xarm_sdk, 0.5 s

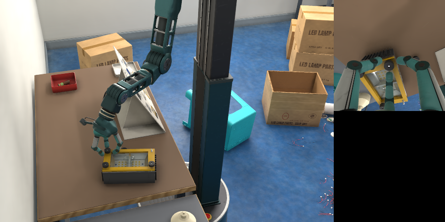R 405 263 94, 0 1 -100, -87 -50 0, 40, tips 0 -28 152, 25 14 153, -25 14 153. Base. Camera 463 1443 1117, -20 -79 -58, -97 25 0
arm.set_servo_cartesian([404.8, 263.3, 94.2, 180.0, 0.4, -60.2])
arm.set_gripper_position(230)
arm.move_thumb(0.0, -28.2, 152.1)
arm.move_index(24.6, 14.2, 152.7)
arm.move_middle(-24.5, 14.2, 152.8)
base.move(0.0, 0.0, 0.0)

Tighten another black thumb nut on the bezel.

arm.set_servo_cartesian([403.9, 262.9, 94.1, 180.0, 0.4, -60.2])
arm.set_gripper_position(169)
arm.move_thumb(0.0, -23.4, 152.8)
arm.move_index(19.6, 11.2, 152.7)
arm.move_middle(-20.0, 11.6, 152.8)
base.move(-0.1, 0.0, 0.0)
